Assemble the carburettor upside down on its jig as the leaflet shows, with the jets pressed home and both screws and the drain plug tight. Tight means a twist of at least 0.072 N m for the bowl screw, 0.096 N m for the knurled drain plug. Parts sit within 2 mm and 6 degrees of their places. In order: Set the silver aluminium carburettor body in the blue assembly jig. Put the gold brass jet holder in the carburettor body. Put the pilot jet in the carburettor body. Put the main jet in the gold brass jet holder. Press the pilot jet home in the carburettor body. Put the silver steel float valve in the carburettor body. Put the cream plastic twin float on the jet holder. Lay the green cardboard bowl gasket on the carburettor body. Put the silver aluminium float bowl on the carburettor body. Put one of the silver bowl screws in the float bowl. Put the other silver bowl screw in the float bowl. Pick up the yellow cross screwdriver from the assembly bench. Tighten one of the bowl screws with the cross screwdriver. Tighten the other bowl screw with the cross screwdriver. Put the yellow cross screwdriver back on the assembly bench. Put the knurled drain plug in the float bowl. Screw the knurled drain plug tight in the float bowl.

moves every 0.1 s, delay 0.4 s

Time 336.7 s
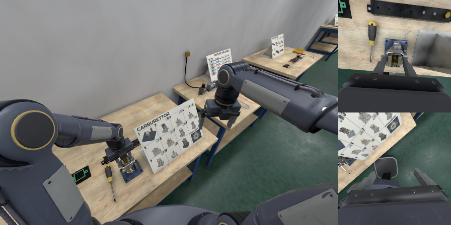C544 R547603337500600500600500506110e577537264 L444658327500600500579500561047e439538278

L490492508500500500537
L492495506
L495497504
L497498503
hold
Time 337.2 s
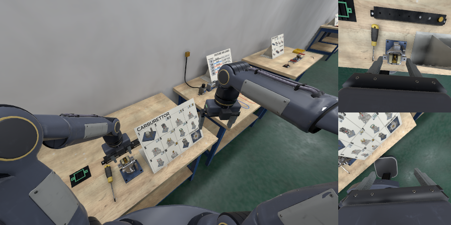C544 R547603337500600500600500506110e577537265 L442651329500600500579500561073e437537274

hold
hold
hold
hold
hold
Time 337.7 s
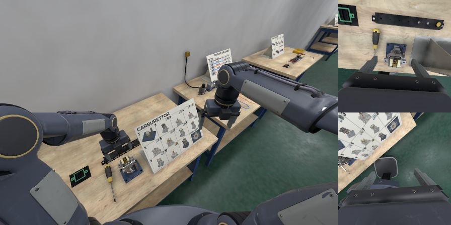C544 R547603337500600500600500506110e577537264 L439650332500600500579500561096e436537275

hold
L490500497
L478501496
L464503494
L456503493
L452504492
L451505492
L452507492
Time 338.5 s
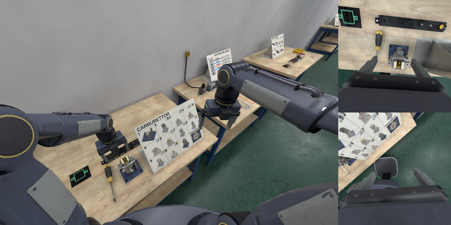C544 R547603337500600500600500506110e577537264 L434650331500600500579500561096e435538274

L454510492
L455514491
L456516492
L456519491
L458521491
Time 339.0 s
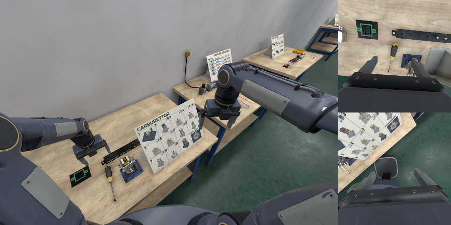C544 R547603337500600500600500506110e577537264 L409653327500600500579500561096e427539274

L459523491
L460525491e481519519
L467531492
L477537495
L488535497
